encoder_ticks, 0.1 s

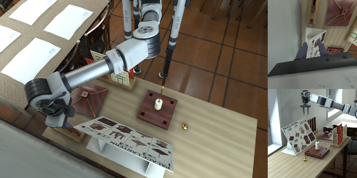R joints -13 108 97 62 71 92 33, 846 -204 308, 0 0 -100, -99 -15 0, 36. Torso joints 681. Base. Camera 995 98 929, -47 -12 -88, -21 98 -3
1903,3274,3154,2754,2856,3100,2424,36,681,0,0,2048

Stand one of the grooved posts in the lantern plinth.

1947,3248,3160,2735,2878,3082,2502,36,681,0,0,2048
